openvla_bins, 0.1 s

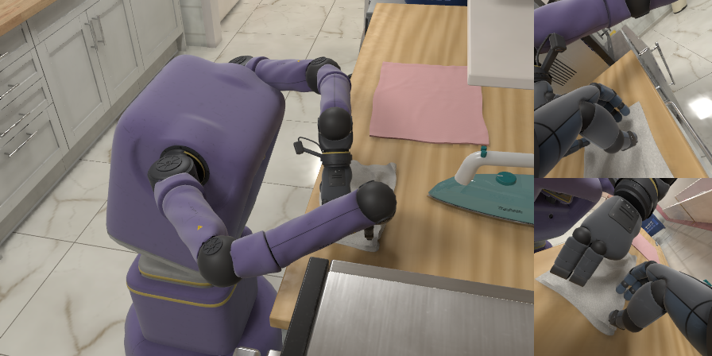R 214 98 1151, 9 72 69, 29 -68 67, 29, tips 16 18 106, 26 62 107, 7 62 107. L 134 87 1196, 8 78 62, 3 -63 78, 28, tips 17 -18 106, 26 -62 106, 7 -62 106. Camera 1730, -6 -79 -61

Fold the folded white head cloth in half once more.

128 131 131 123 127 129 87 128 128 128 128 128 128 128 128 128 128 130 128 127 129 129 84 128 128 128 128 128 128 128 128 128
